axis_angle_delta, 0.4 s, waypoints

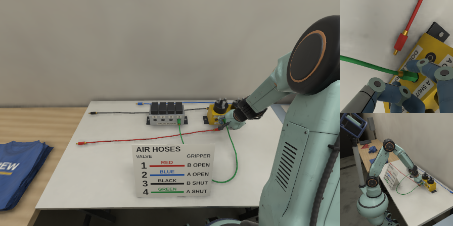R 441 -207 59, 37 -8 -93, 91 -19 38, 37, tips 0 27 99, 23 13 146, -23 13 146. Base. Camera 50 192 670, 66 -15 -74, -22 -98 0

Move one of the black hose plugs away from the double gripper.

position: 1.5 1.0 14.5; rotation: 0.11 0.25 -0.96 17.8; gripper: 3.8; thumb: 0.0 0.2 0.4; index: 0.0 -0.1 -0.1; middle: 0.0 0.0 0.0
